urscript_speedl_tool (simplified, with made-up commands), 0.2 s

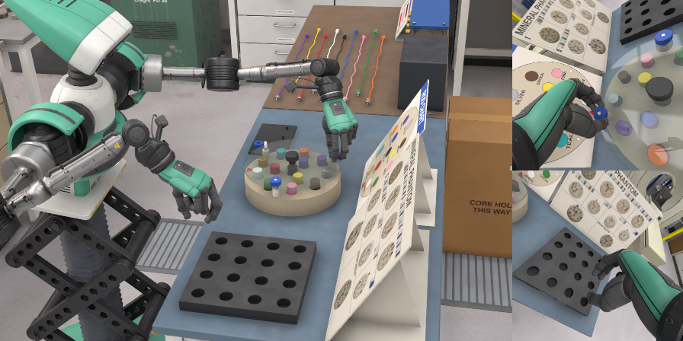R -166 859 1257, 0 100 0, 98 0 -19, 31, tips 15 24 124, 23 70 125, 6 70 125, -10 40 66, -22 39 59. L 155 946 1637, 0 100 -1, -29 1 96, 18, tips 17 -30 125, 24 -63 125, 5 -63 125, -10 -43 56, -22 -41 51. Base. Camera 1039, -3 52 86, 100 5 0

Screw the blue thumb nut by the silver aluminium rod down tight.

right: speedl(in_tool([0.000, 0.000, 0.000, 0.00, 0.00, 0.00]), a=5)
right: rq_move(175)
right: set_thumb([0.000, 0.000, 0.000])
right: set_index([0.000, 0.000, 0.000])
right: set_middle([0.000, 0.000, 0.000])
right: set_ring([0.000, 0.000, 0.000])
right: set_little([0.000, 0.000, 0.000])
left: speedl(in_tool([-0.001, -0.005, 0.002, 0.00, 0.00, -0.02]), a=5)
left: rq_move(244)
left: set_thumb([0.024, 0.080, 0.037])
left: set_index([0.007, -0.037, 0.012])
left: set_middle([-0.003, -0.035, 0.019])
left: set_ring([0.000, 0.000, 0.000])
left: set_little([0.000, 0.000, 0.000])
set_base([0.000, 0.000, 0.00])
